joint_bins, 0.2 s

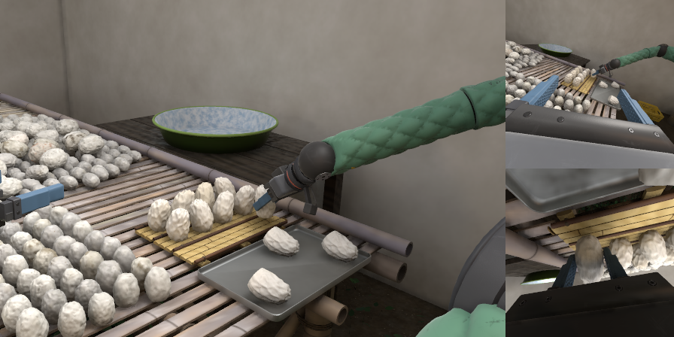R joints 96 30 -115 92 -132 40 -109, 965 -52 69, 67 22 -71, -32 95 0, 49. L joints 5 48 26 112 116 -65 136, 669 517 304, 58 -81 -7, -81 -58 1, 110. Torso joints 580. Camera -47 557 561, 83 -46 -32, -48 -88 4

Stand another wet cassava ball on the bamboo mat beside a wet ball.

128 128 128 128 127 128 128 107 128 128 128 128 128 128 128 255 128
